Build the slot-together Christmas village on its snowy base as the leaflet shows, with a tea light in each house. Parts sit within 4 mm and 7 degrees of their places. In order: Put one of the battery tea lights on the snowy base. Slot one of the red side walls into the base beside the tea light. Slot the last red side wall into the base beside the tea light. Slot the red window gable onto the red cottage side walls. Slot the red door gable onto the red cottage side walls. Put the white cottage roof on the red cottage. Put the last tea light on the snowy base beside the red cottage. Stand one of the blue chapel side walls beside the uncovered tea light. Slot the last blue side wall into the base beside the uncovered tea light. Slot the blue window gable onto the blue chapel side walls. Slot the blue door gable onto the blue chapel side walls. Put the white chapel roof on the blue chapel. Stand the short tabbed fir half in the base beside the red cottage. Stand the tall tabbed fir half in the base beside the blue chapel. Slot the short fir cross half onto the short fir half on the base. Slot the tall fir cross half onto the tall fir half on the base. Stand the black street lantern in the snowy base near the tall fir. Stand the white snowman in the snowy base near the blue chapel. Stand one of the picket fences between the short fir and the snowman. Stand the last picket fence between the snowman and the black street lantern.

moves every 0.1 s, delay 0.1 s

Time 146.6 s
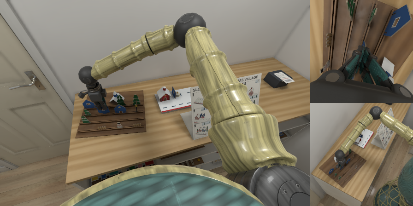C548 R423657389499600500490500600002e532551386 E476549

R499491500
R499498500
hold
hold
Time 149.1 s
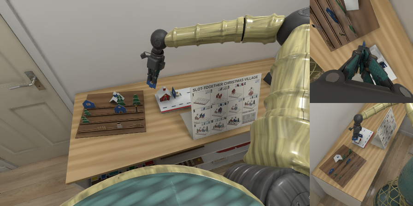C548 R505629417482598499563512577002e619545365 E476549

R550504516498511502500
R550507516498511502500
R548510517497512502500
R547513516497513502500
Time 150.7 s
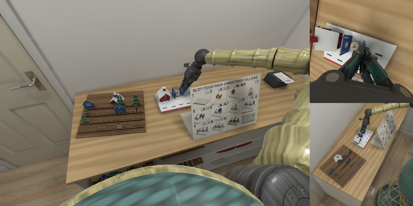C548 R550661432470595498592530526002e642564350 E476549

R499499499
hold
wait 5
R499503500
R499506501
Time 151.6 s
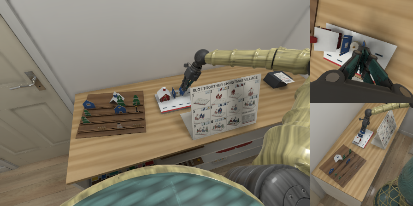C548 R550662432470595498592530526002e642564350 E476549

R499506501
R499504500
R501503499
R502503500
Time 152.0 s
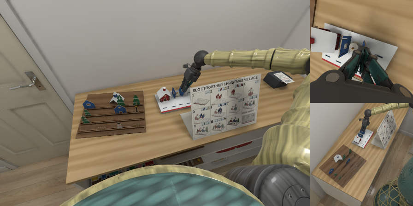C548 R550663433469595498592530526002e641564351 E476549

R503503500
R503503500
R501502499501500495500
R497501498502500491500
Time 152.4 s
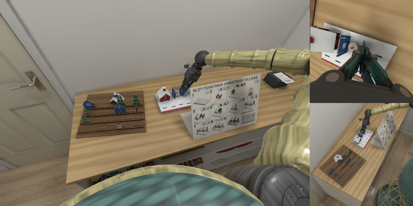C548 R550663433471596498592529526003e641564351 E476549

R494500497503500489500
R493500495503500488500
R494501495502500489500
R494502496501500490500
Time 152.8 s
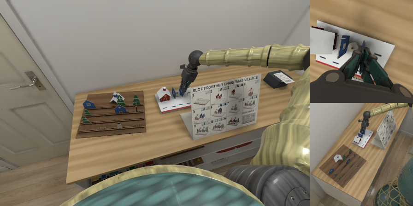C548 R548663431487599503595512527002e636560355 E476549

R494502499500501492500
R495502501498500493500
R496503502498500494500
R497504502498500495500
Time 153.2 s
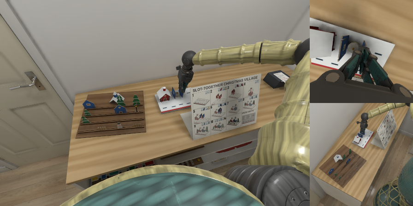C548 R546665432498600500596502527002e630558360 E476549

R498503500
R499502500
hold
hold
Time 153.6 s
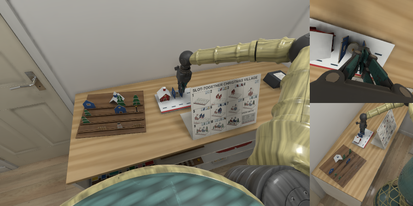C548 R545665432500600500596500527002e628557361 E476549

R499502500500500500514
R499502500500500500506
hold
hold
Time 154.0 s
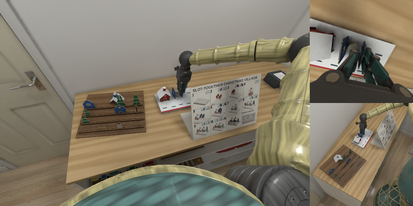C548 R545666432500600500596500527012e628557361 E476549

hold
hold
hold
hold
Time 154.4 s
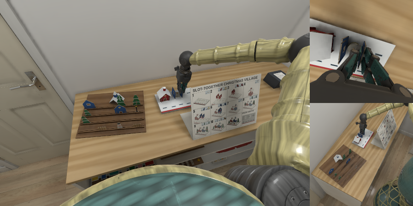C548 R545665432500600500596500527012e628557361 E476549

hold
hold
hold
hold
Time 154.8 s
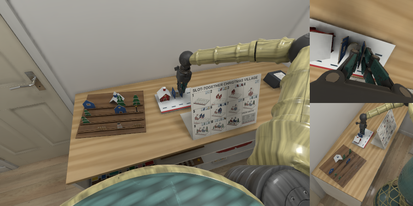C548 R545665432500600500596500527012e628557361 E476549

R500489499
R499477499500499500500
R495469499501493500500
R489467497500486500500
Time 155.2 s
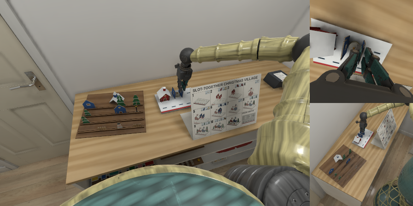C548 R545657432499600501595500531012e629555359 E476549

R479468496500483500500
R469471494500482500500
R459477491500482499500
R452481490499483499500
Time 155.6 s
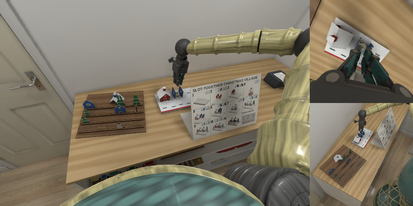C548 R530644429500600501582500557012e624549362 E476549

R448487489499485500500e470491518
R447491489500487500533
R447494489500488500500
R447495489500489501500
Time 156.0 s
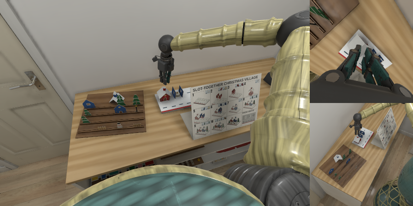C548 R510640425500600500571500571033e609544371 E476549

R447498488500490501500
R447499488500490500500
R447500489500491500500
R447501489500491501500e459501515
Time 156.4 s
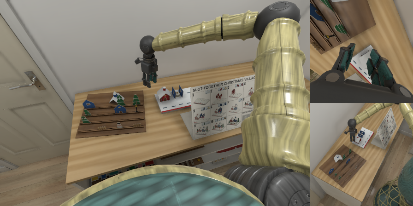C548 R487640420500600500559500581045e591541378 E476549

R447502488500490501500e458504514
R447502488500490501500
R447503489500490500500
R447503488500491500500
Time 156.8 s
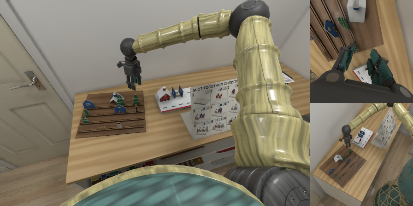C548 R464641415500600500547500588045e572542383 E476549

R447502488501492501500
R448503489501492501500
R448503489500492501500
R447503489500492501500
